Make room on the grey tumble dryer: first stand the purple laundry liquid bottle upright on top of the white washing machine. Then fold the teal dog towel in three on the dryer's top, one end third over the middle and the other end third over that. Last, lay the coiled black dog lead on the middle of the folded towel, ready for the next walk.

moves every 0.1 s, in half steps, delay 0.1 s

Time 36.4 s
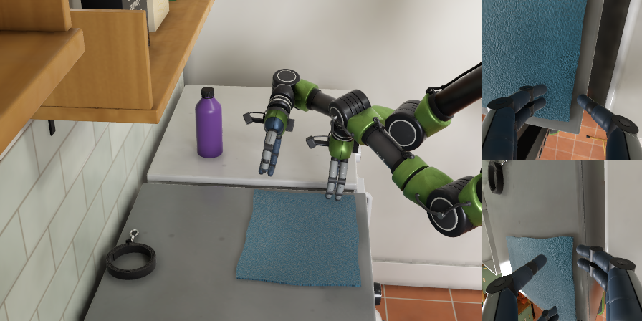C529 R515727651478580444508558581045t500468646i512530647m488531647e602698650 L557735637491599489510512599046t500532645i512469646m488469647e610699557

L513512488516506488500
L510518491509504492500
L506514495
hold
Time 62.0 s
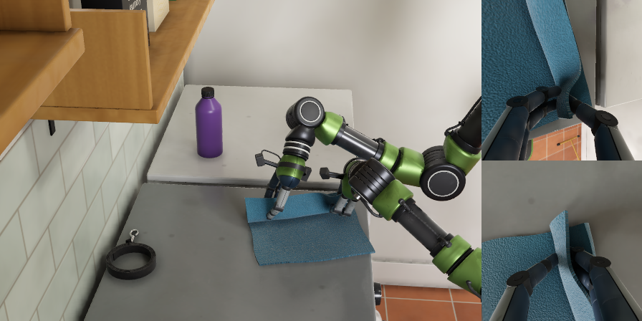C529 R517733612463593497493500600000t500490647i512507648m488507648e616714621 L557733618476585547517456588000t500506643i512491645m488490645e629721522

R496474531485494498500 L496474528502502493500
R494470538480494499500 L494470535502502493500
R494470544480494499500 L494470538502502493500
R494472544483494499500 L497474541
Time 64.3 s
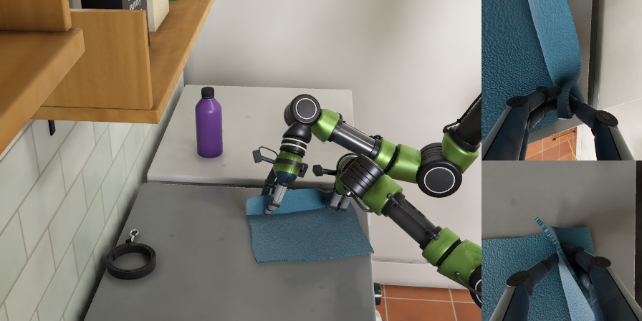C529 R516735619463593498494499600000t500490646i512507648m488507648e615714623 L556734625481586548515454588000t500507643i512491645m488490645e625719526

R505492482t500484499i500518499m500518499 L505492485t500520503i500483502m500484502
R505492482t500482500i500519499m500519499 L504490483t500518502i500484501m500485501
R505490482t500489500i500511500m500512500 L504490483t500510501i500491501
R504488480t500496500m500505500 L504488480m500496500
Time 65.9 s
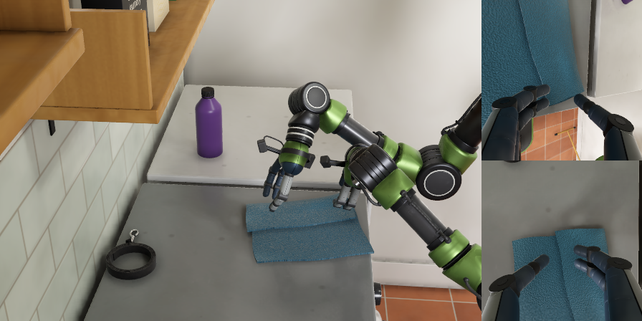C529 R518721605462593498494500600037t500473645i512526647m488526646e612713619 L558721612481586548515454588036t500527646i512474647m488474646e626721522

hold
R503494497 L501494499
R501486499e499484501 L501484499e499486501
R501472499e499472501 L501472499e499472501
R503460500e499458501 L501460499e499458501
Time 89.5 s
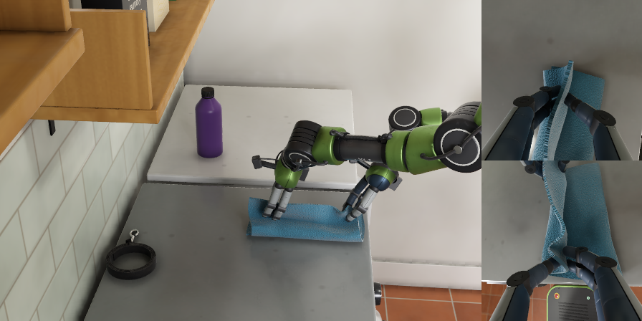C529 R562730600445581482506526596000t500494643i512510646m488510646e675664612 L517729604467595500506502600000t500509646i512494648m488493648e600645540

R505522520490496504500 L505522523488502505500
R504516513491498502500 L502514514493502504500
L503506506
hold
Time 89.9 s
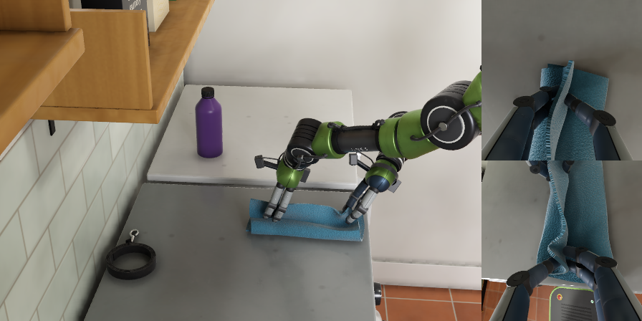C529 R562733603443579475503532595000t500494643i512510646m488510646e672664611 L518733608465593494507509599000t500509646i512494648m488493648e596640546

hold
hold
hold
hold
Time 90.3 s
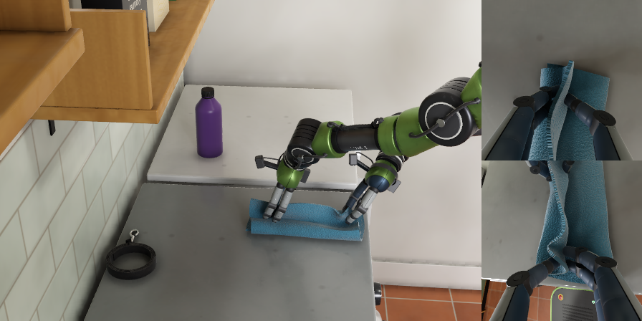C529 R562733604443579475504532595000t500494643i512510646m488510646e672664611 L518733608465593494507509599000t500509646i512494648m488493648e596640546

L502498496
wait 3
R501496501503502500500 L503496500i500513494
R501494504507502499500t500502498i500497498m500498498 L504496504501500499500t500492495i500505496m500505496
R503494506510504499500t500489501i500508500m500508500 L504494507503502500500t500507498i500491498m500491498
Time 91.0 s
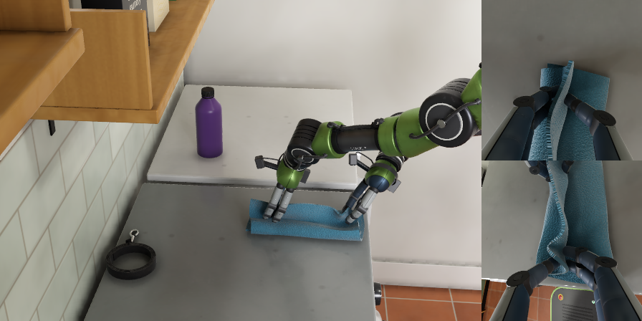C529 R562733604443579476504532595000t500494643i512510646m488510646e672664611 L518733608465593494507509599000t500509646i512494648m488493648e596640546

R504494507510504499500t500480502i500516501m500515501 L505494509504502499500t500517499i500482499m500482499
R504494507507506499500t500479502i500517501m500517501 L505494509t500520500i500480499m500481500
R502494509509506498500t500487501i500512501m500511501 L505494509504502499500t500515501
R502494511512508495500i500505500 L504492513506502500500t500506500i500493500m500494500
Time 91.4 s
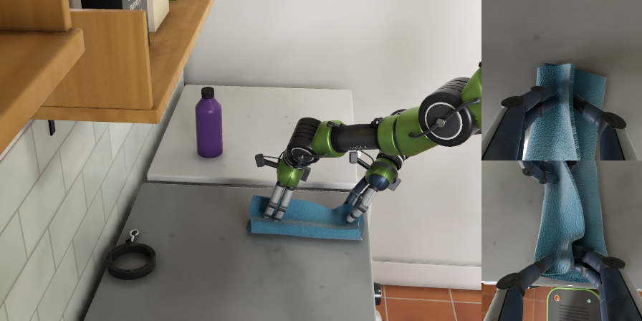C529 R562732606443580482507527596031t500475645i512524646m488523646e674664611 L518732610466594496508507599030t500524645i512478646m488477647e596639546

R504492516516510494500i500501500 L505492517508502500500
R505492520520512492500 L505490523510502499500
R505490526522514491500 L505490526513504499500
R505486526522514491500 L506484527513504499500
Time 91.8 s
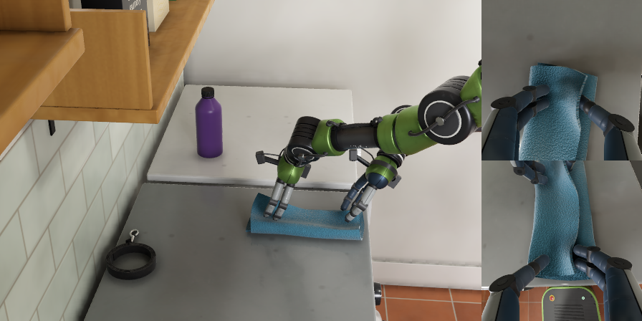C529 R563731609446584493514517598036t500473645i512526647m488526647e676663611 L519731614466594501509503600037t500527645i512473646m488474646e595638547

R503478527519512491500 L506478527510504499500
R505462526514508492500 L506462527510504499500
R505446526510506493500 L505448526
R505438526507504493500 L506440524507502499500
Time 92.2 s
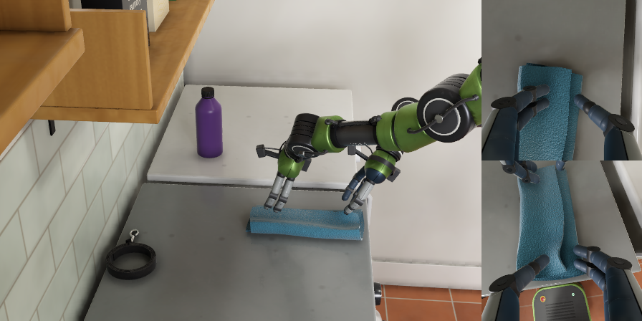C529 R563727614450587505521506598036t500473645i512526647m488526647e678663611 L519727619467594507512496599037t500527645i512473646m488474646e597640547

R503442521505504493500 L505442520
R502460514 L504458513
hold
hold
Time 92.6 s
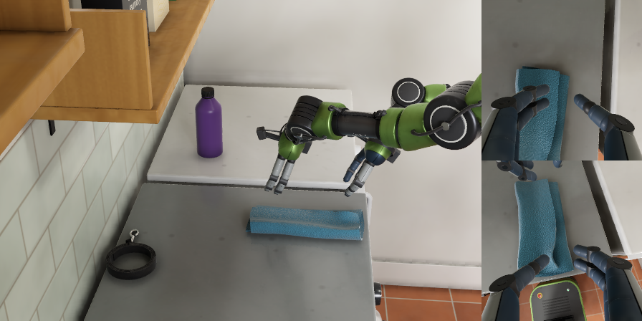C529 R564719618454588508523503597036t500473645i512526647m488526647e678663611 L519719623467594510512494599036t500527645i512473646m488474646e599642546

hold
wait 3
R503498497
R502498496
hold
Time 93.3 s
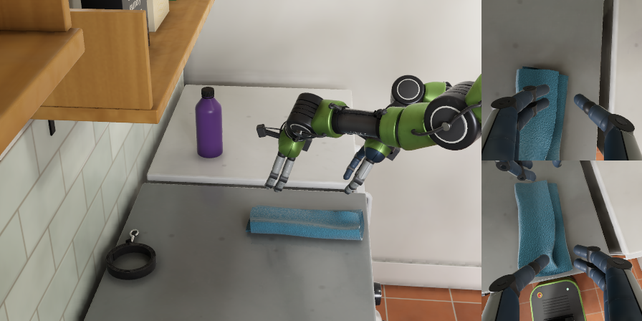C529 R564718618454588508523503597036t500473645i512526647m488526647e678663611 L520718623467594510512494599036t500527645i512473646m488474646e599642546

hold
hold
R494512497507504499500 L487486480
R485524495516508496500 L469474458501498501500
R472538493524514494500 L449466430503486503500
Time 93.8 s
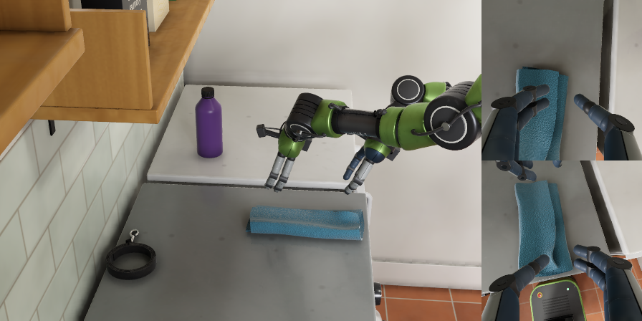C529 R563719618454588511524501597036t500473645i512526647m488526647e677663612 L518717621467594510512494599036t500527645i512473646m488474646e599642544

R468542492529516493500 L439470415504474502500
R473544492527514494500 L436478407504462502500t500497499i500503499m500503499
R488540492521510497500 L437486408506458503500t500499500i500502500m500501500
R504534496 L442490413504454504500t500496499i500503499m500503499
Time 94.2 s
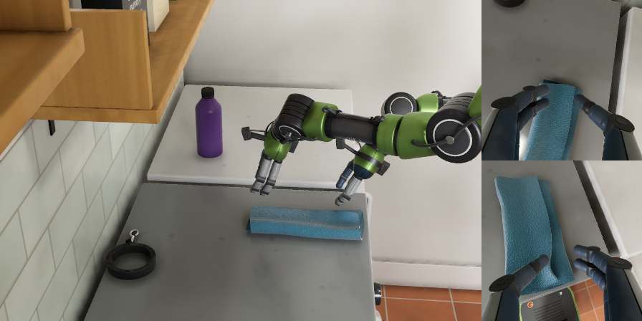C529 R558727617460587528532485594036t500473645i512526647m488526647e672664615 L508713607465593506497492600034t500526645i512474646m488475646e598646538

R519528497 L443492414504454504500t500492498i500506499m500506499
R530520497 L441490415504454504500t500500501i500500501m500499501
R533510497 L441492415504454504500i500498501m500498501
R534502499 L441494415504454504500
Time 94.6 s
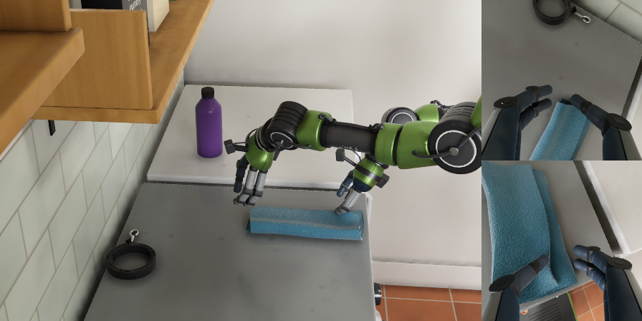C529 R561732617460586532533481592036t500473645i512526647m488526647e674664616 L497712592462593499470489595028t500522644i512477646m488478646e597647533

R534500499 L440494414504452504500
R534500499 L441492415504452504500t500501500
R533494500 L441490415504454504500
R524476502 L445492420504456504500
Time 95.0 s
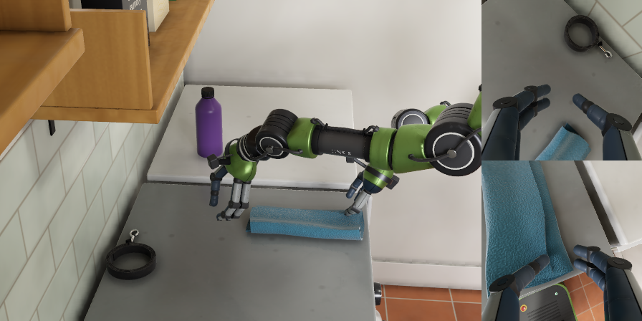C529 R566732617460586531533482593036t500473645i512526647m488526647e680663616 L487711577462592491445486582033t500526646i512475647m488475647e593645531

R514454509 L448492423504460504500
R495440521501502501500 L459494440501466504500
R479438536501504504500 L471496456500476503500
R454452553501506507500 L486496475500486503500
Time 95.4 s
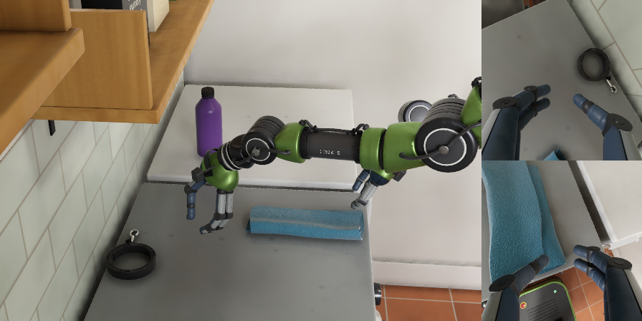C529 R568725619460586532534482592036t500473645i512526647m488526647e681662614 L478710565463592484428483567034t500526646i512475647m488475647e588641530

R435466571501508510500
R420476581501510513500
R414478587502512514500 L501498499500500500500
R413480591504512516500
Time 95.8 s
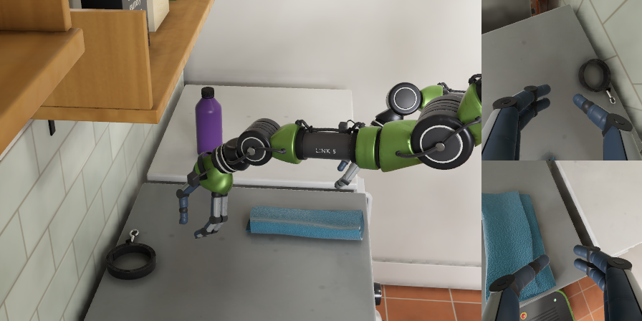C529 R556719631456583534539484591036t500473645i512526647m488526647e671664613 L476710563463591483426482564034t500526646i512475647m488475647e588641529

R411480592504512516500
R411480592504512516500
R411478590504512516500
R414480587502512514500
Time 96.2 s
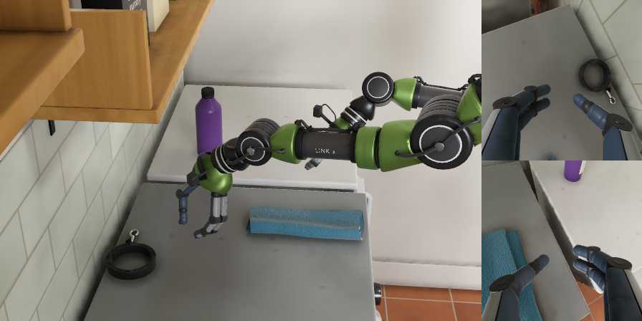C529 R540716647452579538547486587036t500473645i512526647m488526647e656665616 L476710563463591483426482564034t500526646i512475647m488475647e588641529

R421480580502510514500
R436484567502510511500
R454488548502506509500
R475492526
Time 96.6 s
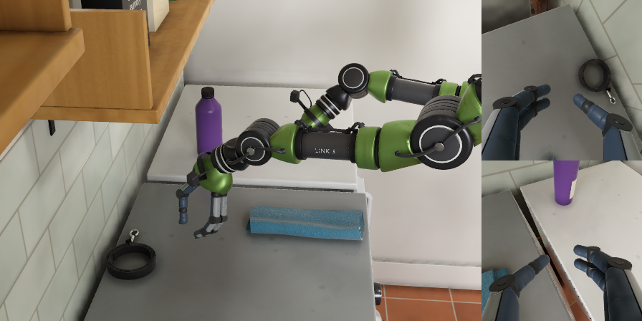C529 R527713661448574542553489584036t500473645i512526647m488526647e645664620 L476710563463591483426482564034t500526646i512475647m488475647e588641529

hold
hold
hold
R501498499
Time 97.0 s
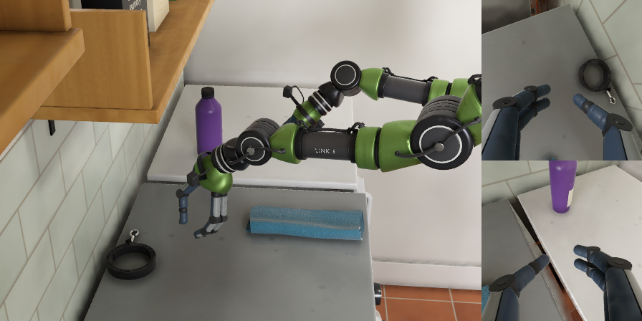C529 R524712663448574543554489584036t500473645i512526647m488526647e643664621 L476710563463591483426482564034t500526646i512475647m488475647e588641529

R501498499
hold
Re497508500 Le497506500
hold
R503496497e499518501 Le501520499
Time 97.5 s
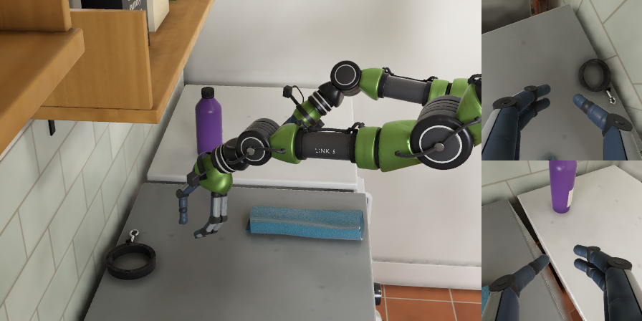C529 R524712663448573543554489584036t500473645i512526647m488526647e643665621 L476710563463591483426482564034t500526646i512475647m488475647e588642529

Re497520500 Le501522499
Re497526500 Le501528499
Re496526501 Le501528499
Re496528501 L501496499e500530500
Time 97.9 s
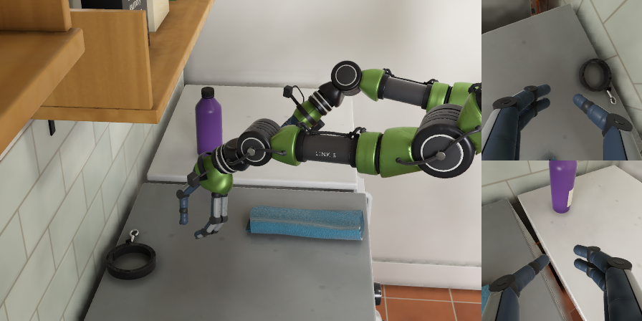C529 R525712663448573543554489584036t500473645i512526647m488526647e644669621 L476710563463591483426482564034t500526646i512475647m488475647e589647529

Re496532501 Le500532500
Re496534501 Le500536500
Re494538503 Le500540500
Re494540503 Le500542500
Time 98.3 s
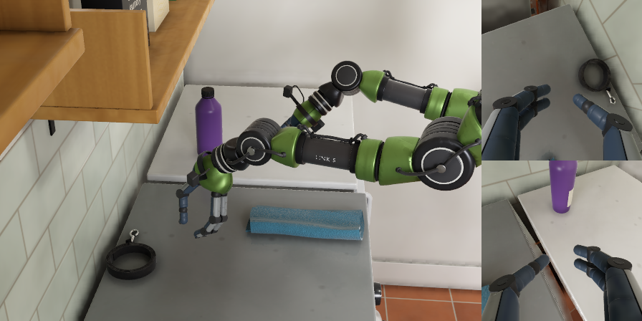C529 R525712663448574543554489584036t500473645i512526647m488526647e643675621 L476710563463591483426482564034t500526646i512475647m488475647e590654529

Re491544502 Le500544500
Re490546504 Le497544500
Re490548504 Le496546501
Re488548505 Le496546501
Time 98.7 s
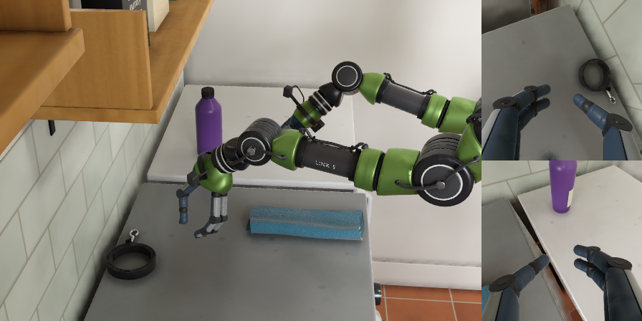C529 R525712663448573543554489584036t500473645i512526647m488526647e643683621 L476710563463591483426482564034t500526646i512475647m488475647e591662528

R500496500e486548505 Le494546503
Re486548505 L501496499e494546503
Re484548506 Le491544502
Re484548506 Le491544502
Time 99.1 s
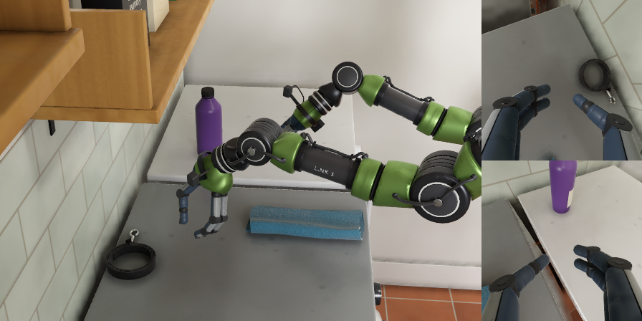C529 R524712663448573543554489584036t500473645i512526647m488526647e641691622 L476710563463591483426482564034t500526646i512475647m488475647e590670529

Re484548506 Le490544504
Re483548508 Le490544504
Re481548506 Le488542505
Re480548508 Le488540505
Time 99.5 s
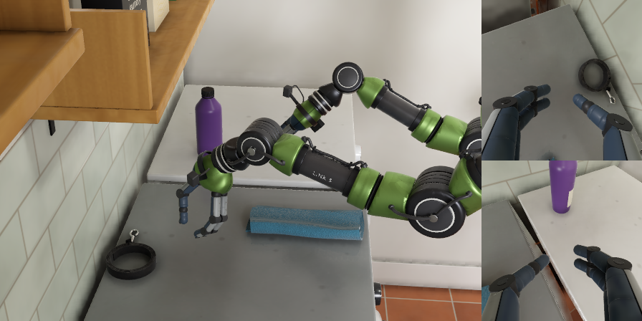C529 R524712663448573543554489584036t500473645i512526647m488526647e638700623 L476710563463591483426482564034t500526646i512475647m488475647e589678529

Re480546508 Le488540505
Re478546509 Le487540504
Re476546509 Le486538505
Re476546509 Le486538505
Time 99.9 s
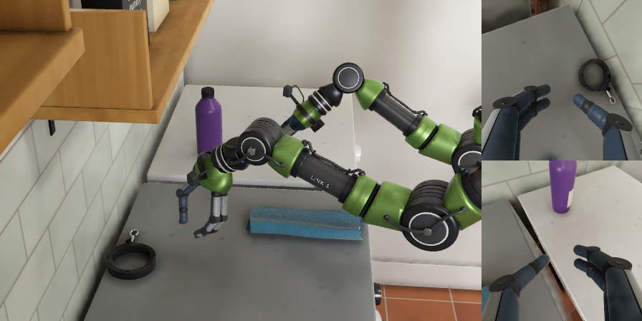C529 R524712663448573543554489584036t500473645i512526647m488526647e635708625 L476710563463591483426482564034t500526646i512475647m488475647e587686530

Re474544510 Le486538505
Re474544510 Le484536506
Re474542510 Le484536506
Re473542512 Le484534506
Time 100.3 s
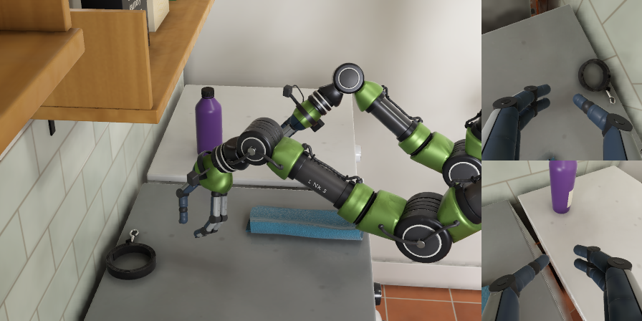C529 R524712663448573543554489584036t500473645i512526647m488526647e631715626 L476710563463591483426482564034t500526646i512475647m488475647e585693531

Re471540510 Le484534506
Re471540510 Le484532506
Re470538511 Le484532506
Re470538511 Le483530508
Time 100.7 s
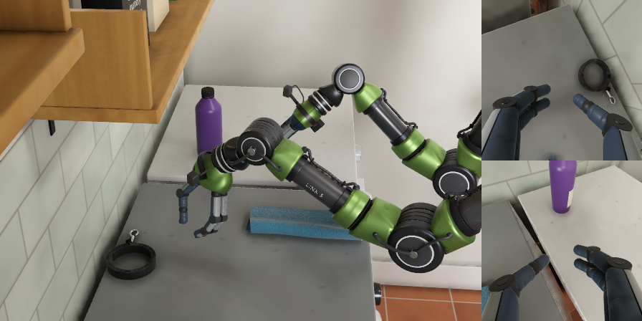C529 R524712663448573543554489584036t500473645i512526647m488526647e626722628 L476710563463591483426482564034t500526646i512475647m488475647e583699532

Re470538511 L503500497e483530508
Re468536513 Le483530508
Re471532510 Le484526506
R503500497e476526509 Le486520505
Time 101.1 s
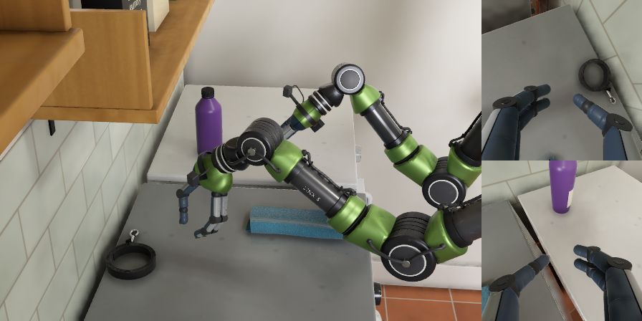C529 R524712663447573543554489584036t500473645i512526647m488526647e621729630 L476710563463591483426482564034t500526646i512475647m488475647e580704533

Re480522508 Le488516505
Re481518506 Le488514505
Re483516505 Le490512504
Re484514506 Le491510502
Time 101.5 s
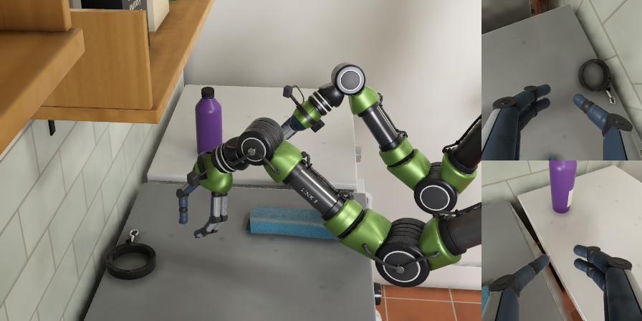C529 R525712663448573543554489584036t500473645i512526647m488526647e618732632 L476710563463591483426482564034t500526646i512475647m488475647e579707533

L501500499
Re490508504 Le494506503
hold
hold
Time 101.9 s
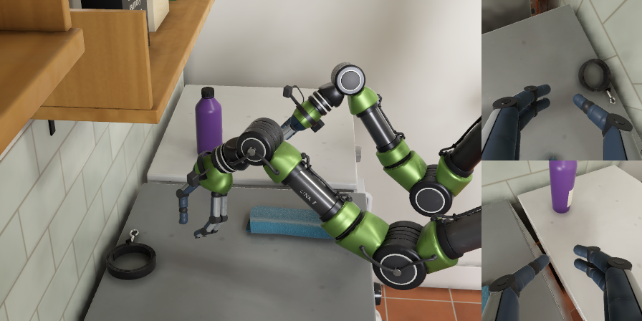C529 R524712663448573543554489584036t500473645i512526647m488526647e616734632 L476710563463591483426482564034t500526646i512475647m488475647e578708534

hold
hold
L483512499
L462526503
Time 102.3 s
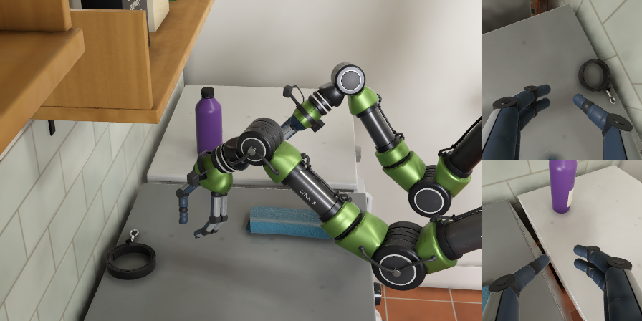C529 R525712663448573543554489584036t500473645i512526647m488526647e616734632 L476710563463591483426482564034t500526646i512475647m488475647e577708534

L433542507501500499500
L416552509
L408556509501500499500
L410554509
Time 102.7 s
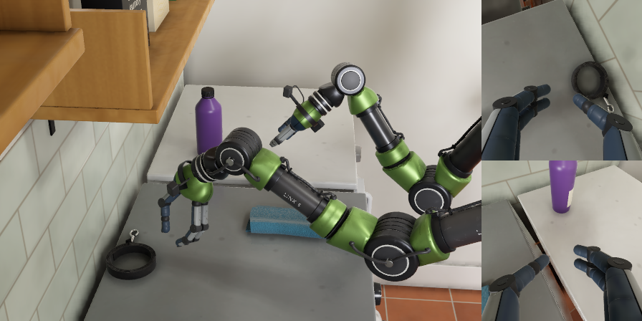C529 R524712663448574543554489584036t500473645i512526647m488526647e616734632 L462718565465592483425483564034t500526646i512475647m488475647e572700534

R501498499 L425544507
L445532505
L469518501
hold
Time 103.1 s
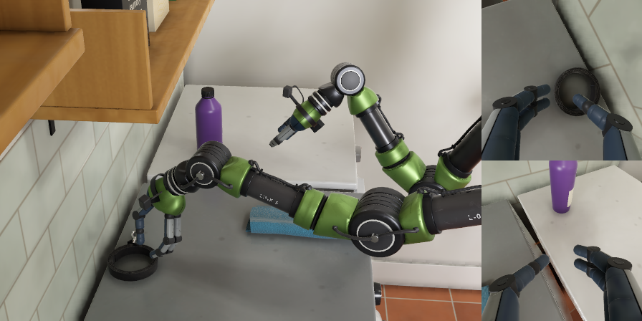C529 R524712663448573543554489584036t500473645i512526647m488526647e616734632 L451725566465592483425483564034t500526646i512475647m488475647e565688535

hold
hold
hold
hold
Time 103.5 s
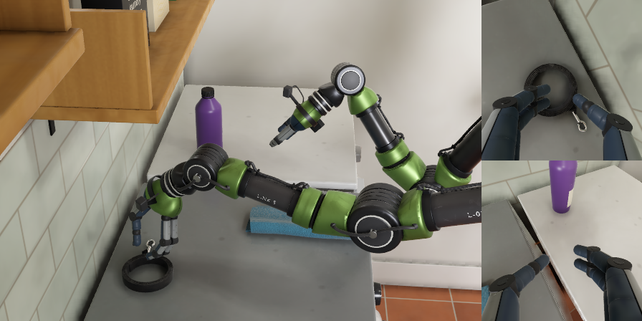C529 R524712663448573543554489584036t500473645i512526647m488526647e616734632 L451725566464592483425483564034t500526646i512475647m488475647e565688535

L518504478501500499500
L532508457
L541512444503500497500
L538510446
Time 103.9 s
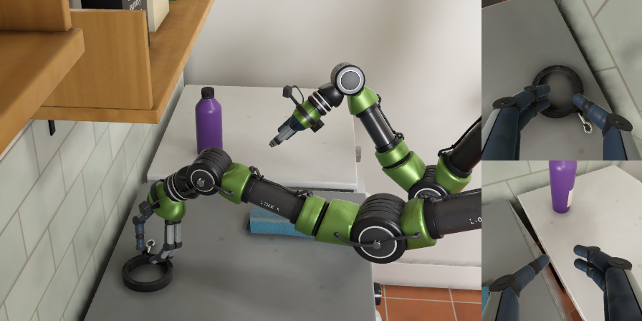C529 R524712663448574543554489584036t500473645i512526647m488526647e616734632 L454727561465592484425483564034t500526646i512475647m488475647e568696532

L527506462
hold
hold
hold
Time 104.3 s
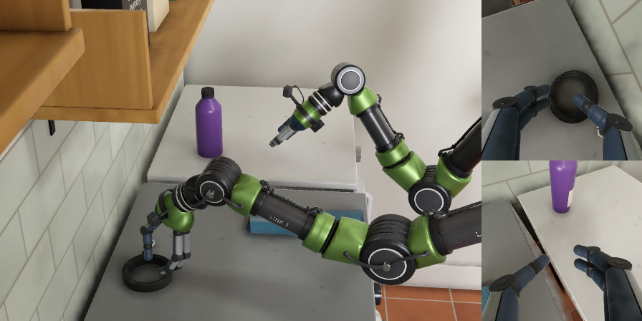C529 R524712663448573543554489584036t500473645i512526647m488526647e616734632 L458728556465593485425483564034t500526646i512475647m488475647e570701529

hold
hold
L509508492
L515518489
L516530488
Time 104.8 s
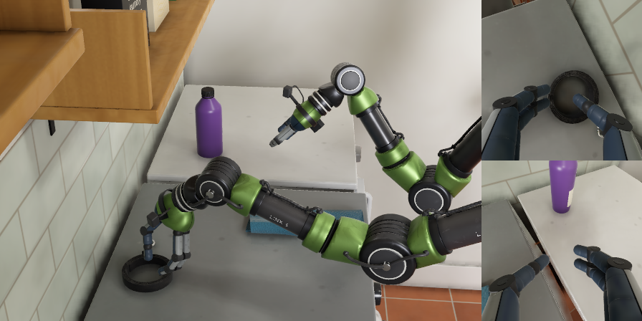C529 R524712663448573543554489584036t500473645i512526647m488526647e616734632 L458729556466593484425483564034t500526646i512475647m488475647e571703529

L510532491
L506534495
L503532497
hold
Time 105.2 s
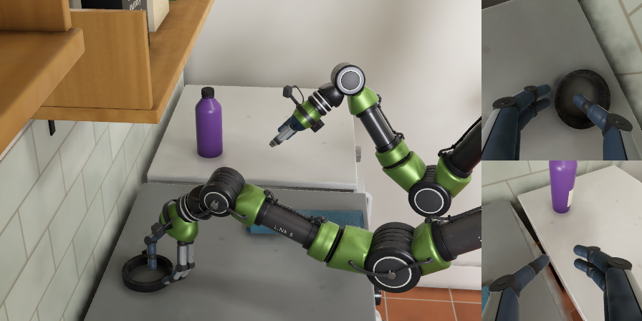C529 R524712663448573543554489584036t500473645i512526647m488526647e616734632 L460734555465593484425483564034t500526646i512475647m488475647e573705528

L504512499
L501502499501502501500
hold
hold
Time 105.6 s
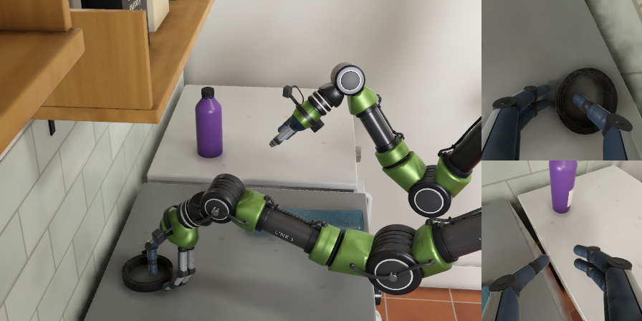C529 R524712663448573543554489584036t500473645i512526647m488526647e616734632 L460736555465593485425483564034t500526646i512475647m488475647e574706527

hold
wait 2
Lt500495500i500505500m500505500
hold
Lt500495500i500505500
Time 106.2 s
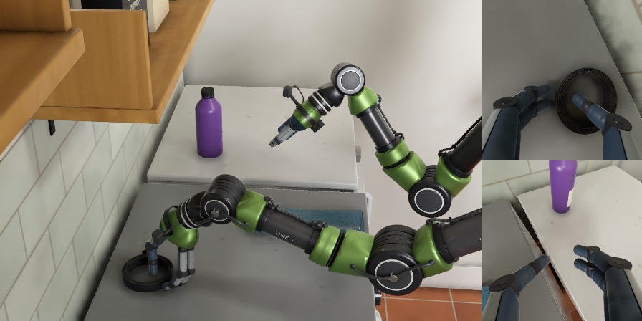C529 R524712663448573543554489584036t500473645i512526647m488526647e616734632 L460737555465593485426482565028t500523646i512478647m488478646e574706527

Lt500495500i500505500m500505500
Lt500495500i500505500m500504500
Lt500495500i500505500m500505500
Lt500495500i500505500m500505500
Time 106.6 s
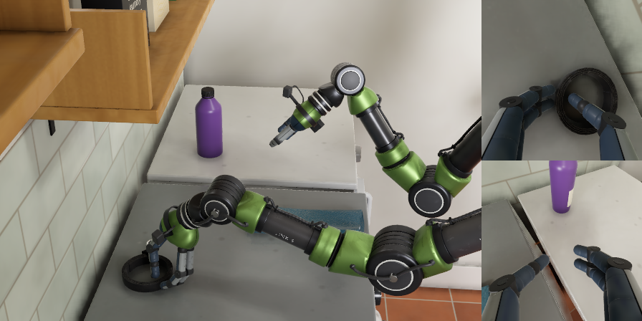C529 R524712663448573543554489584036t500473645i512526647m488526647e616734632 L460737555465593485426482565017t500517646i512483647m488483646e574706527

Lt500495500i500505500m500505500
Lt500495500i500505500m500505500
Lt500499500i500501500m500501500
Lt500494497i500505498m500504498
L503498497t500488494i500509496m500509496
Lt500484492i500513495m500512495
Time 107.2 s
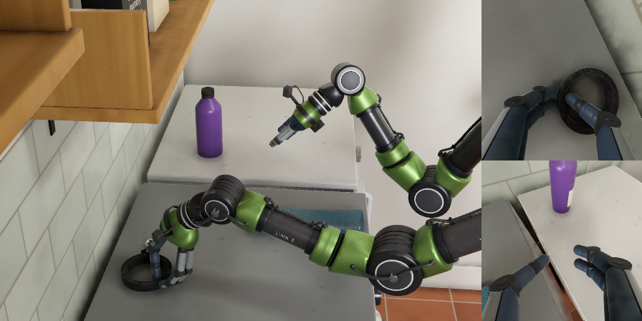C529 R524712663448573543554489584036t500473645i512526647m488526647e616734632 L460737555465593485426482565010t500514646i512486647m488486647e574706527

Li500512495m500512495
Li500513495m500513495
hold
hold
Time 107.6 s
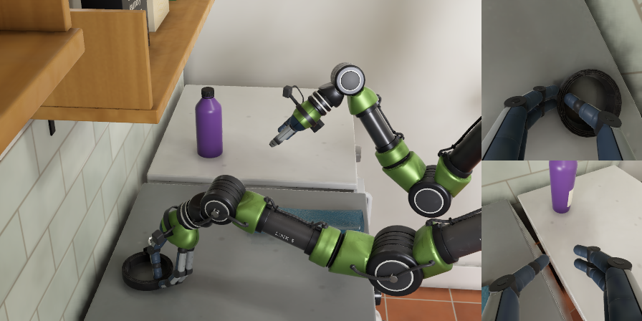C529 R524712663448573543554489584036t500473645i512526647m488526647e616734632 L460737555465593485426482565008t500512645i512487647m488486646e574706527

hold
hold
L503496500
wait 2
L501470499
L503442500
L515410508500508500500
L532402517501516499500
